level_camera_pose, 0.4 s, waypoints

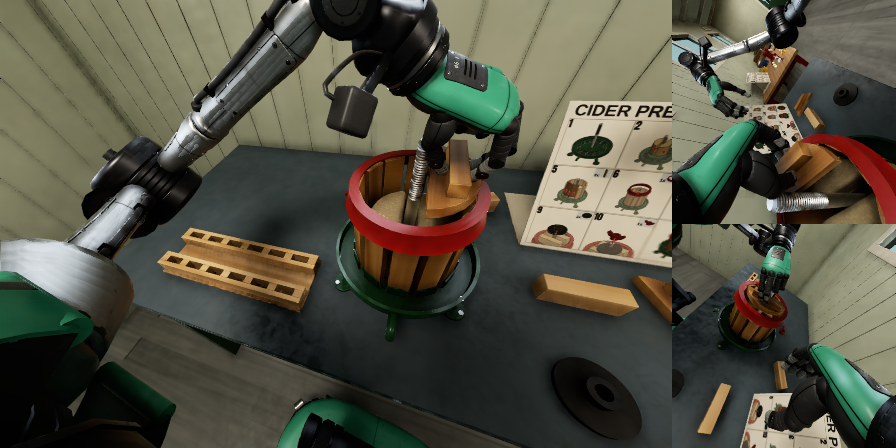R 426 131 241, 0 100 0, -87 0 50, 65, tips 15 6 124, 21 87 126, 4 87 126, -13 87 122, -27 89 109. L 143 180 251, 21 93 29, -94 12 32, 19, tips 15 -29 124, 24 -62 125, 7 -62 125, -10 -42 56, -22 -41 51. Base. Camera 468, -7 74 67, 100 9 0
R607533310500600500413500550065t500500500i500500500m500500500r500500500l500500500 L536545313521593529406512532019t500500500i500500500m500500500r500500500l500500500 B500500500

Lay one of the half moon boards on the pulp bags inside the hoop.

Rr500501500 L536548313522593529406512532004t502480493i499509496m499510497
